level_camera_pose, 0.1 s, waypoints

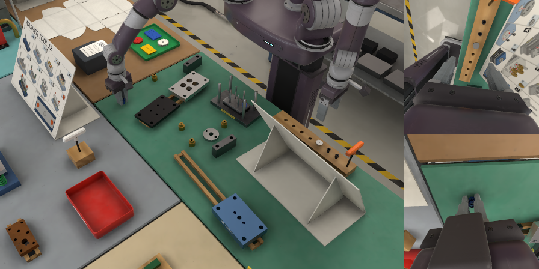R -319 1106 1196, 0 100 0, 67 0 74, 15. L 424 941 968, 0 100 0, -71 0 -71, 72. Base. Camera 1974, 0 74 67, 100 0 0
R420777549500600500567500574015 L606735492500600500429500429072 B500500500

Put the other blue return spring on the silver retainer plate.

R421776549501600500567499574000 L606735492500600500429500430072 B501500500
